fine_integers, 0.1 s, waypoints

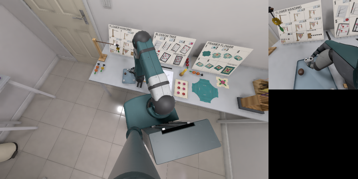R 542 79 74, 47 60 -65, 74 -67 -9, 8, tips 16 30 124, 15 62 126, 7 44 67. Base. Camera -6 160 915, 35 -8 -93, -22 -97 0
54198,7918,7427,-23396,-9763,-10194,829,1555,3002,12400,1521,6249,12551,672,4413,6672,0,0,0

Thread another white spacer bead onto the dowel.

59358,8136,13070,-21062,-3891,-12574,0,1621,3485,12297,1548,5818,12445,669,4428,6636,1,0,-9
